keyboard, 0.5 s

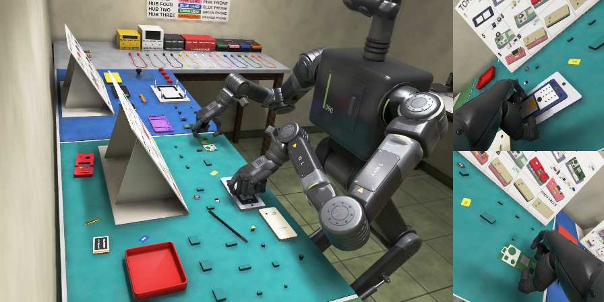R 0 611 1231, 0 100 0, -91 0 -41, 30, tips 16 16 107, 16 78 108, 6 44 74, -10 40 66, -22 39 59. L 131 625 908, -4 100 -1, 93 4 37, 26, tips 17 -18 106, 16 -75 107, 6 -43 74, -10 -40 66, -22 -39 59. Base. Camera 634, 6 47 88, 99 -12 0

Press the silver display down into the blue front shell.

L> a2 r3 s1
